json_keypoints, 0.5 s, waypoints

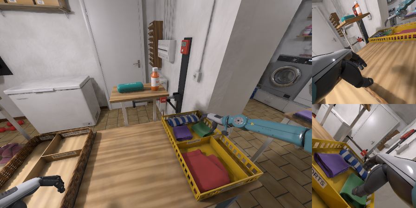R 569 -478 128, 33 7 -94, 92 19 34, 73, tips 15 3 124, 21 90 126, 4 90 126. L 355 283 162, -3 -39 -92, -84 51 -19, 41, tips 15 -19 125, 21 -75 125, 4 -75 125. Base. Head -14 32. Camera 144 -22 619, 83 -21 -52, -25 -97 0
{"right": {"points": [528.7, -486.7, 240.7, 525.9, -486.8, 112.0, 611.4, -469.2, 143.7], "thumb": [14.7, 2.6, 124.4], "index": [21.4, 90.3, 125.5], "middle": [4.1, 90.5, 125.7]}, "left": {"points": [358.0, 330.1, 272.4, 329.4, 298.2, 156.3, 380.6, 267.4, 168.1], "thumb": [15.4, -18.7, 124.7], "index": [21.0, -74.8, 125.4], "middle": [4.1, -74.6, 125.2]}, "base": [0.0, 0.0, 0.000], "head": [-0.250, 0.551]}

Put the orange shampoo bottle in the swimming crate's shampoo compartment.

{"right": {"points": [563.1, -451.6, 340.0, 607.3, -420.8, 223.2, 676.5, -425.5, 285.0], "thumb": [14.8, 2.6, 124.4], "index": [21.3, 90.5, 125.5], "middle": [4.1, 90.7, 125.7]}, "left": {"points": [358.0, 330.2, 272.6, 329.5, 298.2, 156.4, 380.7, 267.4, 168.3], "thumb": [15.4, -18.4, 124.8], "index": [20.9, -74.9, 125.4], "middle": [4.1, -74.4, 125.1]}, "base": [-0.1, 0.0, 0.000]}
